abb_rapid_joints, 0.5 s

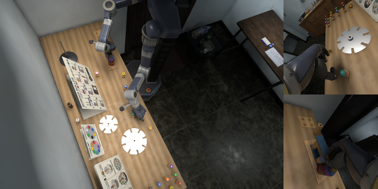R joints -30 77 -95 43 92 -114 -168, 368 100 136, 0 0 -100, -46 -89 0, 20, tips 15 28 125, 23 64 126, 6 64 126, -10 40 66, -22 39 59. L joints 81 23 -16 90 -27 -94 59, 153 651 111, 0 0 -100, 64 -77 0, 28, tips 16 -17 107, 16 -77 108, 6 -43 74, -10 -40 66, -21 -39 59. Torso joints 653. Base. Camera 304 948 1393, -14 -34 -93, -99 6 13
T_ROB_R: MoveAbsJ [-29.9,77.0,-94.5,42.8,91.9,-113.7,-167.9], vmax, fine, tool0;
T_ROB_R: g_MoveTo 20.5;
T_ROB_R: Set_thumb [15.4,28.4,124.7];
T_ROB_R: Set_index [23.5,64.0,126.1];
T_ROB_R: Set_middle [6.0,63.8,126.0];
T_ROB_R: Set_ring [-9.5,40.4,65.8];
T_ROB_R: Set_little [-21.6,38.5,59.0];
T_ROB_L: MoveAbsJ [81.0,23.0,-16.1,89.5,-27.0,-93.7,58.8], vmax, fine, tool0;
T_ROB_L: g_MoveTo 28.5;
T_ROB_L: Set_thumb [15.9,-16.7,107.0];
T_ROB_L: Set_index [15.9,-77.1,107.8];
T_ROB_L: Set_middle [6.5,-43.3,73.7];
T_ROB_L: Set_ring [-9.8,-39.9,65.8];
T_ROB_L: Set_little [-21.0,-39.3,59.5];
Set_torso [653.3];
Set_base [0.0,0.0,0.0];

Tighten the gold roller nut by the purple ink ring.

T_ROB_R: MoveAbsJ [-25.6,75.3,-89.2,39.8,99.6,-110.5,-146.4], vmax, fine, tool0;
T_ROB_R: g_MoveTo 1.8;
T_ROB_R: Set_thumb [16.3,39.3,121.9];
T_ROB_R: Set_index [23.0,56.8,124.5];
T_ROB_R: Set_middle [6.1,56.2,122.8];
T_ROB_R: Set_ring [-9.5,40.4,62.8];
T_ROB_R: Set_little [-20.6,39.5,56.0];
T_ROB_L: MoveAbsJ [81.0,23.0,-16.2,89.5,-27.0,-93.7,58.8], vmax, fine, tool0;
T_ROB_L: g_MoveTo 28.4;
T_ROB_L: Set_thumb [15.9,-16.8,107.0];
T_ROB_L: Set_index [15.9,-77.1,107.0];
T_ROB_L: Set_middle [6.5,-43.3,73.8];
T_ROB_L: Set_ring [-9.8,-39.9,65.7];
T_ROB_L: Set_little [-20.9,-38.5,59.9];
